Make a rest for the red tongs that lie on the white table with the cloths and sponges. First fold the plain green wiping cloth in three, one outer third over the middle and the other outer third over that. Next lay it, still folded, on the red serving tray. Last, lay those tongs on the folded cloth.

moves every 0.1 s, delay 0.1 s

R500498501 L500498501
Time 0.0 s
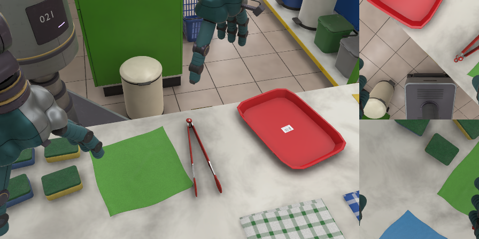C546 R431648348500600500554500584202t500381732i537616735m500616735r463616735e364484396 L527650461500600500446500416202t500620732i537383734m500383734r463383734e466485515

L500498501i500497499r500497499
Li500483493r500483493
R499498502 Li500472487r500472487
Li500464478r500464478
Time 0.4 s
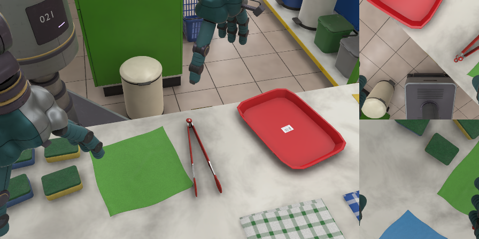C546 R431648348500600500554500584202t500381732i537616735m500616735r463616735e364485396 L527650461500600501446500416202t500620732i537372730m500383734r463372730e466485514

Li500474482r500474482
Li500481485r500481485
hold
hold
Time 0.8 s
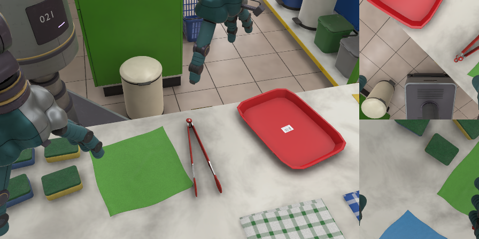C546 R431648348500600500554500584202t500381732i537616735m500616735r463616735e364485396 L527650461500600501446500416202t500620732i537338708m500383734r463338708e466485514

R498497501 L498499501500501500500t500499500i500499499m500501500r500499499
R489494497500502500500 L490501495500505500500t500494500m500506500
R477490492500504500500 L480503488500509500500t500489500m500512500
R462486486500507500500 L470504482500513500500t500489500m500512500
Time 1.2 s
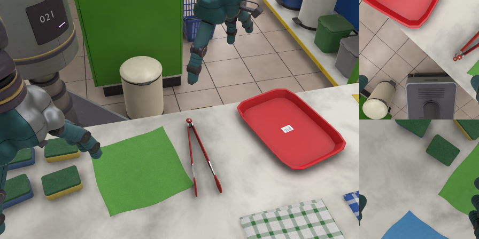C546 R428647347500600500555500583202t500381732i537616735m500616735r463616735e363484396 L525651460499600500443500418199t500615732i537336706m500388735r463336706e466485514

R452482481500509499500 L465504479500515500500t500491500m500511500
R445480479500510500500 L464505479500516500500t500493500m500511500
R443478477500510500500 L465506478499516500500t500494500m500511500
R443478477500510500500 L465507479499515500500t500494499m500511500
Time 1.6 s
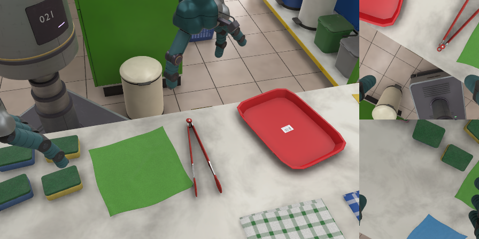C546 R409641339501600500565500576202t500381732i537616735m500616735r463616735e352479398 L512653451500600501427501432171t500604733i537336706m500404735r463336706e462484510

R442478477501511501500 L466506478500515500500t500493499m500511500
R444479479501510501500 L464505478500515500500t500492500m500511500
R448481480500509501500 L464505478500516501500t500491500m500511500
R458484484500508501500 L465506479499516501500t500491500m500512500
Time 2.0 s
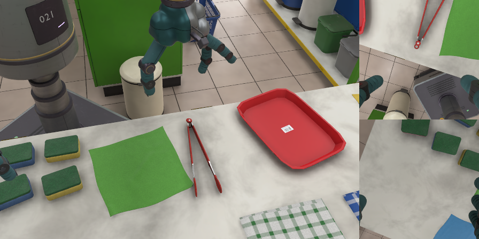C546 R384632328501600500576499565202t500381732i537616735m500616735r463616735e337473401 L496657441500600501412501452146t500594732i537336706m500420735r463336706e456485502

R470488489500506501500 L466506478499516501500t500491500m500512500
R485493495 L466506478499515500500t500491500m500512500e493508486
L466505478499515500500t500490500m500512500
L465505478500515500500t500490500m500512500
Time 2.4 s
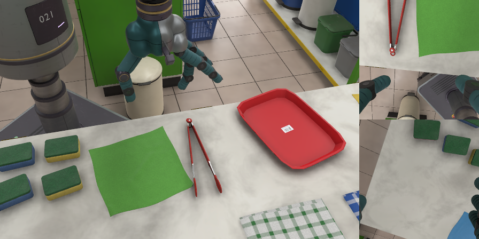C546 R376630325501600500579499561202t500381732i537616735m500616735r463616735e333472402 L484660432500600500404500471124t500585732i537336706m500433735r463336706e453486498

L465506479500516501500t500490500m500512500
L464506478499516501500t500490500m500512500
R499497502 L465506479499516500500t500490500m500512500
L465505478499515500500t500490500m500512500
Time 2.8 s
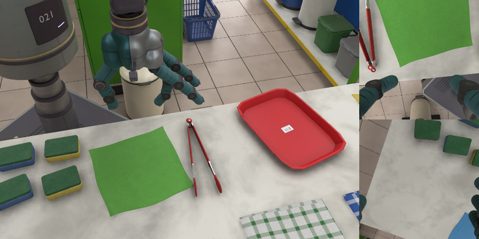C546 R376630325500600500579500561202t500381732i537616735m500616735r463616735e334472402 L470663423500600501400500493097t500573732i537336706m500448735r463336706e448489492

L465505478499515500500t500489500m500512500
L465505479500516501500t500488500m500513500
L466506478499516501500t500488500m500512500
L467505478499516500500t500488500m500506500
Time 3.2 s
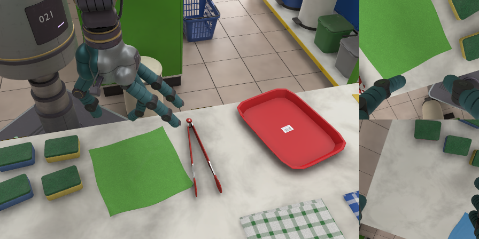C546 R376630325500600500579500561202t500381732i537616735m500616735r463616735e334472402 L456665414500600501401500516068t500560732i537336706m500464735r463336706e442492486

L469508481499516500500t500488500m500504500
R500498502 L473514485499512500500t500487500
L482523490499507500500t500487500
L491528496t500487500
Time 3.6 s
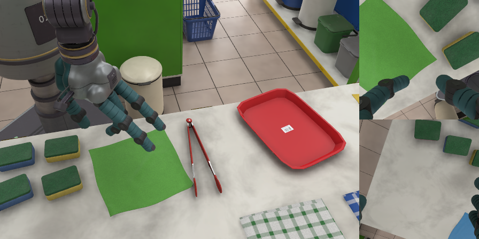C546 R376630325500600500579500561202t500381732i537616735m500616735r463616735e334472402 L445671406500600501406500535048t500546732i537336706m500469735r463336706e438497480

L497525499t500497499i500500501m500504499r500500501e505524490
L500515502t500492497i500505505m500515495r500505505e506516495
Lt500495500i500500501m500499500r500500501
Lt500494499i500502502m500503499r500502502
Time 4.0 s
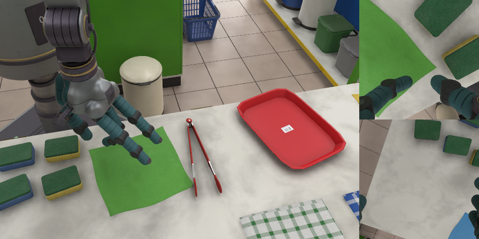C546 R376630325500600500579500561202t500381732i537616735m500616735r463616735e334472402 L443680405500600501407500536030t500536731i537338709m500478732r463338709e438505475

Lt500501501i500498498m500492502r500498498
Lt500500501
hold
Li500496496m500498501r500496496
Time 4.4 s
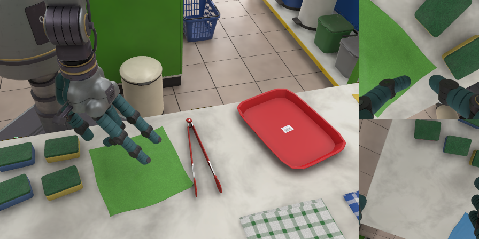C546 R376630325500600500579500561202t500381732i537616735m500616735r463616735e334472402 L443679405500600500407500536035t500534732i537339710m500471734r463339710e438505476

R500496502 L500497503t500499500
R500496503
Li500495495r500495495
R500498502
hold
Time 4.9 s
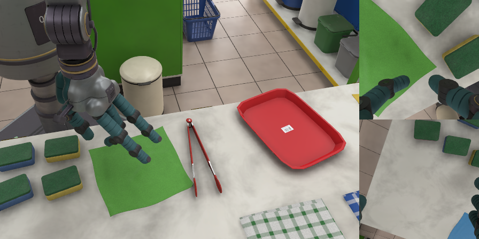C546 R376629325500600500579500561202t500381732i537616735m500616735r463616735e334471402 L444679405500600500407500536036t500533732i537339710m500469735r463339710e438504476

hold
L499507501500500499500
L497516501499500498500
L496524501499500498500
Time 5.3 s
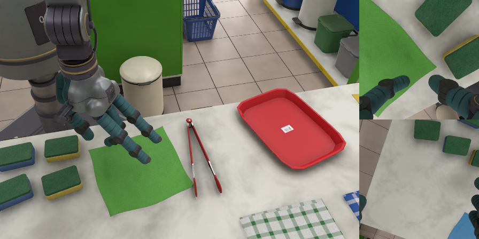C546 R376629325500600500579500561202t500381732i537616735m500616735r463616735e334471402 L443681405501600500407501536036t500533732i537339710m500469735r463339710e437507474

L496524501499500497500
L497520501
L498514501
L501509501
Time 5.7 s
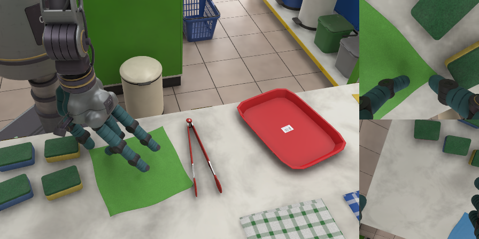C546 R376629325500600500579500561202t500381732i537616735m500616735r463616735e334471402 L442690405503600500407503536035t500533732i537339710m500469735r463339710e434512471

L500507501
L500508501
hold
L501507501
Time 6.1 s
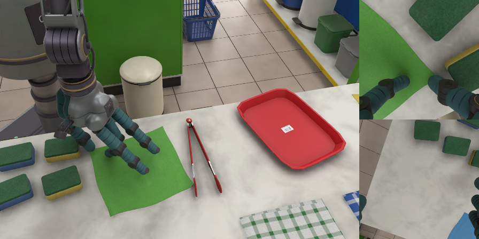C546 R376629325500600500579500561202t500381732i537616735m500616735r463616735e334472402 L442692405502600500407502536034t500532731i537339710m500469735r463339710e435514470

Lt500502502
hold
L501505501t500497501i500497497m500505500r500497497
L502503501
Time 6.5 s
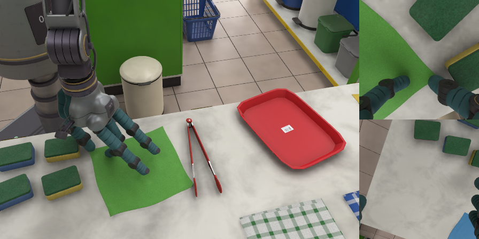C546 R376629325500600500579500561202t500381732i537616735m500616735r463616735e334472402 L442692405502600500407501536034t500532731i537339710m500470735r463339710e435514471

L504502500t500496501m500505500
L505502500t500495500m500505500
L505502500t500495500m500505500
L504502500t500495500m500505500
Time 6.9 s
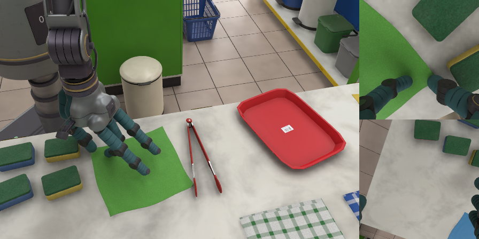C546 R376629325500600500579500561202t500381732i537616735m500616735r463616735e334472402 L443692404502600500407502536026t500530732i537341711m500476735r463341711e436514471

L505502500t500495500m500505500
L505502501t500495500m500505500
L505502501t500495500m500505500
L504502501t500496500m500505500
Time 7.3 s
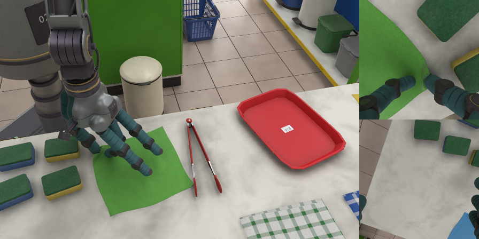C546 R376629325500600500579500561202t500381732i537616735m500616735r463616735e334472402 L445692403502600499407502536015t500525732i537341711m500482735r463341711e436514471

L504502501t500496500m500505500
Lt500496501m500506500
Lm500506500
Lt500496501m500506500
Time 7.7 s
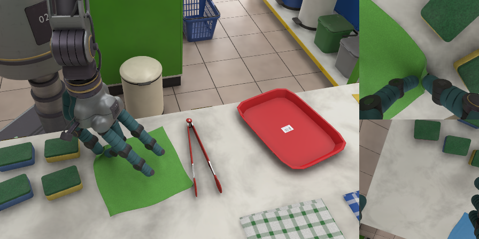C546 R376629325500600500579500561202t500381732i537616735m500616735r463616735e334472402 L446692403502600499407503536003t500520732i537341711m500489735r463341711e436514471

Lt500495500m500505500
L501502502t500494500
L503497502500499500500t500495498m500507497
L505490502500498501500t500486494i500499499m500522489r500499499
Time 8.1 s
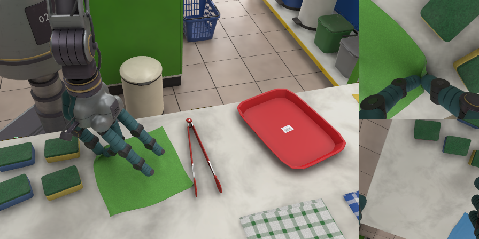C546 R376629325500600500579500561202t500381732i537616735m500616735r463616735e334472402 L446691403503600499407503536000t500518733i537341711m500491736r463341711e436514471

L506483502500498501500t500477489i500504503m500536481r500504503
L506480502500497502500t500473487i500508507m500541477r500508507
L507481502500492502500i500509507r500509507
L511484502501486501500i500507505r500507505
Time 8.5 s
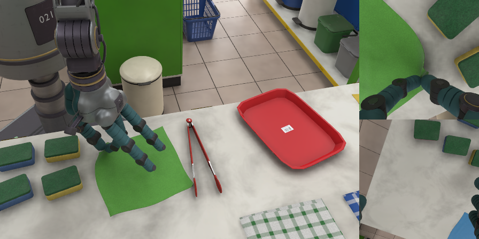C546 R376629325500600500579500561202t500381732i537616735m500616735r463616735e334472402 L448686403501600499405501532000t500518732i537349718m500493735r463349718e439511473

L512488502501481500500i500506504r500506504
L514490502500479500500i500504503r500504503
L514494504500479499500i500505503r500505503
L513496504500480498500
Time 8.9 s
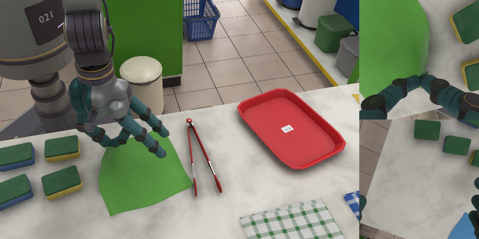C546 R376629325500600500579500561202t500381732i537616735m500616735r463616735e334472402 L454682404500600500400500505000t500518732i537356723m500493735r463356723e439508475

L510499506500480497500
L511504510501480496500i500504502r500504502e487504492
L510503507500480495500i500505502r500505502e486504492
L510501507500480495500i500505502r500505502e484504491
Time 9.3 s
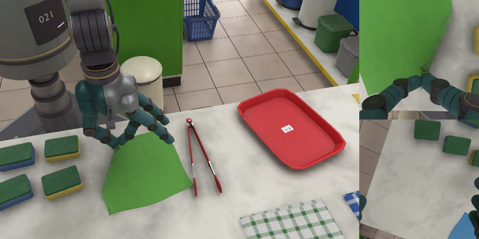C546 R376629325500600500579500561202t500381732i537616735m500616735r463616735e334471402 L458682406503600502403504476000t500518732i537363727m500495735r463363727e435508473

L507502508501480495500i500506503r500506503
L506502510502480495500i500507503r500507503
L505503510502480495500i500507503r500507503
L504503511502480495500i500505502r500505502
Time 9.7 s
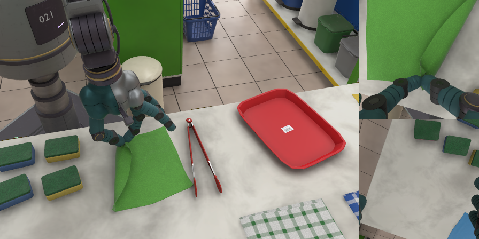C546 R376629325500600500579500561202t500381732i537616735m500616735r463616735e334471402 L462684409508600505414510449000t500517732i537371730m500496735r463371730e429509470

L504504512502480496500i500504502m500537478r500504502
L504505513502480497500i500503501r500503501
L505506514502480497500
L504505514502481498500t500479491m500526484
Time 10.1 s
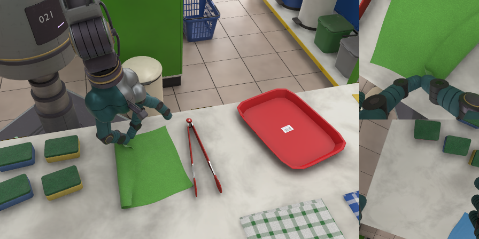C546 R376629325500600500579500561202t500381732i537616735m500616735r463616735e334471402 L463686413510599511433515427000t500516732i537376732m500495735r463376732e423511467

L503503510502488499500i500497499r500497499
L501500505501495499500t500480491i500495498m500526484r500495498
L500498502t500478489i500499500m500531481r500499500
Lt500484492i500511504m500524486r500511504
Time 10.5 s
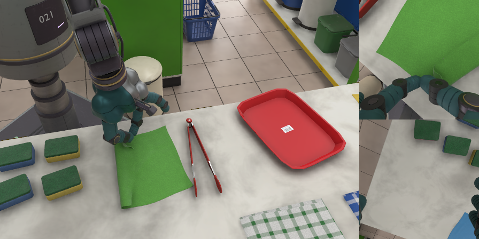C546 R376629325500600500579500561202t500381732i537616735m500616735r463616735e334471402 L464688417509599515446517418000t500515732i537373731m500494734r463373731e421514465

Lt500490494i500512505m500516491r500512505
L499495497500505500500t500496497i500512505m500508495r500512505
L499489490499512500500t500502499i500511504m500499499r500511504
L498483481499521501500i500493497m500499500r500492497
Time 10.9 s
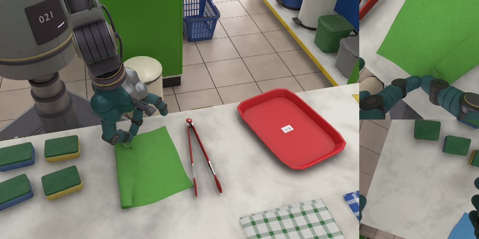C546 R376629325500600500579500561202t500381732i537616735m500616735r463616735e334471402 L464687416510599514442517420000t500516731i537386737m500493733r463386737e421514465

L497481473499529501500t500501500i500480491m500499500r500480491
L496485467500535502500i500475489r500475489
L494491464500538502500t500505501i500457473m500496501r500458473
L494496462500539502500t500502501m500497501r500466477
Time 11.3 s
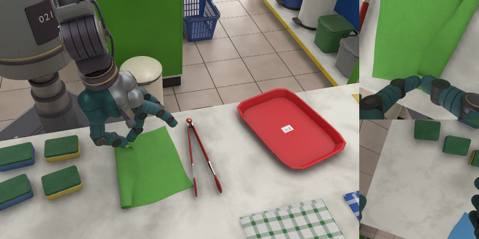C546 R376629325500600500579500561202t500381732i537616735m500616735r463616735e334471402 L463681402513599508411515458000t500518731i537357723m500490734r463357723e423512466

L493498461499539502500t500501501m500498501
L493498460499539502500m500500501
L494498460498539502500t500498500m500501500
L494497459498539502500t500497500m500502500
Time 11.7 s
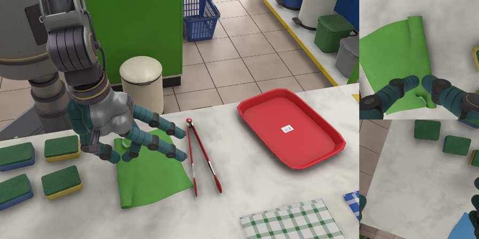C546 R376629325500600500579500561202t500381732i537616735m500616735r463616735e334471402 L461680385513599501402513513003t500519731i537336707m500488735r463336707e428519466

L494498460498538503500t500497500e522531500
L494500461498537503500t500497500e521536499
L494507466498534502500t500497500m500501500e515541496
L494513472498529501500t500496501e507541495
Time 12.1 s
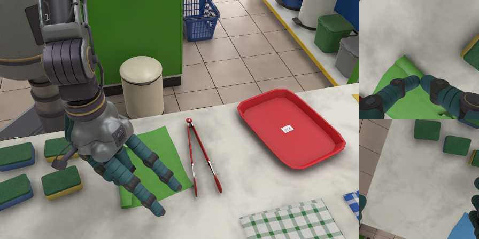C546 R376629325500600500579500561202t500381732i537616735m500616735r463616735e334471402 L458681369508600495422510561000t500516732i537336707m500489735r463336707e435531465

L494518480498521500500t500496500m500502499e502540494
L495517488498513500500t500495498i500502502m500510496r500502502
L497510496498506500500t500497498i500510508m500507497r500510508
Lt500498499i500510508m500506498r500510508
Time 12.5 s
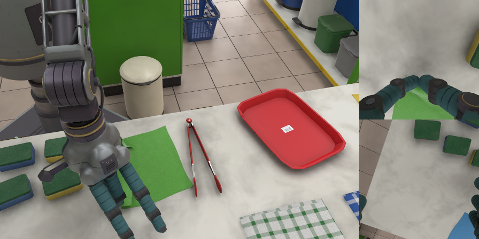C546 R376629325500600500579500561202t500381732i537616735m500616735r463616735e334471403 L456688362506600494438509578000t500514732i537339710m500490735r463339710e435543463

Li500510508r500510508
L499498502498499500500t500498499i500510507m500505498r500510507
Lt500498499i500509506m500504498r500509506
Lt500499499
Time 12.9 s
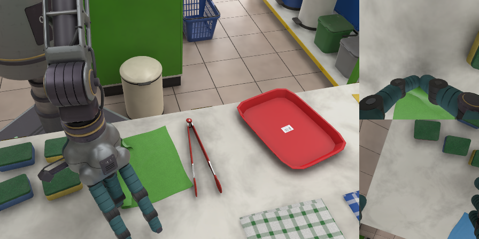C546 R376629325500600500579500561202t500381732i537616735m500616735r463616735e334471403 L456688362507599492437510577000t500515732i537351719m500490735r463351719e436542464

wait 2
L499497502
hold
L499497501
hold
